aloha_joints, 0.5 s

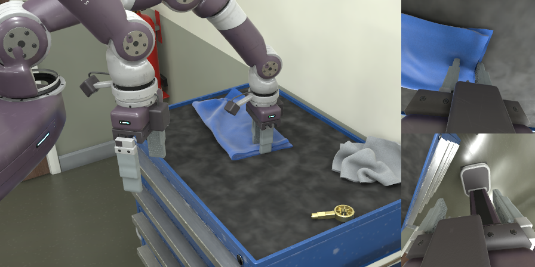R joints -42 31 0 113 0 36 42, 343 63 225, 0 0 -100, 0 -100 0, 94. L joints 38 71 10 63 -9 36 5, 440 516 16, -5 7 -100, 58 -81 -9, 33. Torso joints 931. Camera 685 -619 708, -29 82 -49, 95 30 -6
[0.669, 1.231, 0.180, 1.100, -0.157, 0.631, 0.085, 0.36, -0.726, 0.536, 0.005, 1.978, 0.000, 0.623, 0.727, 1.00, 0.931]

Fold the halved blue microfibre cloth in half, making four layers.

[0.669, 1.229, 0.179, 1.101, -0.156, 0.636, 0.084, 0.36, -0.726, 0.536, 0.004, 1.978, 0.000, 0.625, 0.727, 1.00, 0.930]
